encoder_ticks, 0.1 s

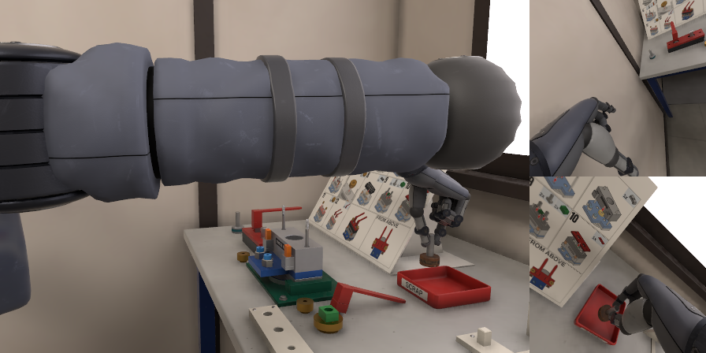R joints 92 45 -94 80 56 -76 76, 676 -328 96, 0 0 -100, 82 -58 0, 1, tips 15 35 124, 16 56 125, 7 45 63, -10 43 56, -22 42 51. L joints 6 64 31 121 70 -99 16, 419 443 186, 0 0 -100, -100 0 0, 72, tips 15 12 123, 16 -105 124, 6 -44 74, -10 -40 66, -21 -39 60. Torso joints 578. Base. Camera -73 -542 308, 79 60 -15, 60 -80 0
3095,2558,974,2963,2687,1178,2912,1,15,35,124,16,56,125,7,45,63,-10,43,56,-22,42,51,2117,2778,2403,3430,2843,919,2234,72,15,12,123,16,-105,124,6,-44,74,-10,-40,66,-21,-39,60,578,0,0,2048

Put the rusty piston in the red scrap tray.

3079,2561,974,2936,2680,1206,2895,0,16,43,122,17,47,123,7,45,63,-10,43,56,-21,42,51,2117,2778,2404,3430,2843,918,2233,72,15,12,123,16,-106,124,6,-44,74,-10,-40,66,-21,-39,60,578,0,0,2048
